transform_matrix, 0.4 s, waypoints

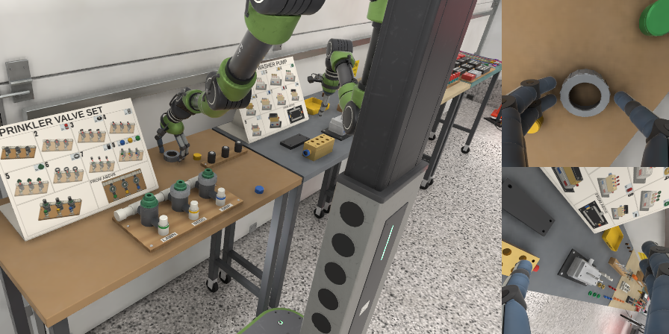R 389 -486 227, 53 -46 -71, 53 -47 71, 126, tips 0 -75 146, 12 74 147, -12 74 147. L 647 34 23, 0 0 -100, 97 26 0, 69, tips 0 44 145, 12 -42 147, -12 -42 147. Camera -433 893 792, 55 -67 -50, -73 -67 11
right matrix: 0.656 0.534 0.534 0.389 0.755 -0.466 -0.461 -0.486 0.003 0.705 -0.709 0.227; gripper: 0.126; thumb: 0.000 -0.075 0.146; index: 0.012 0.074 0.147; middle: -0.012 0.074 0.147
left matrix: -0.262 0.965 -0.003 0.647 0.965 0.262 0.004 0.034 0.005 -0.002 -1.000 0.023; gripper: 0.069; thumb: 0.000 0.044 0.145; index: 0.012 -0.042 0.147; middle: -0.012 -0.042 0.147

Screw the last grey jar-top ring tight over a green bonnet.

right matrix: 0.656 0.534 0.534 0.389 0.755 -0.467 -0.461 -0.487 0.003 0.705 -0.709 0.226
left matrix: -0.263 0.965 -0.003 0.648 0.965 0.263 0.004 0.033 0.004 -0.002 -1.000 0.022; gripper: 0.054; thumb: 0.000 0.033 0.146; index: 0.012 -0.032 0.147; middle: -0.012 -0.032 0.147
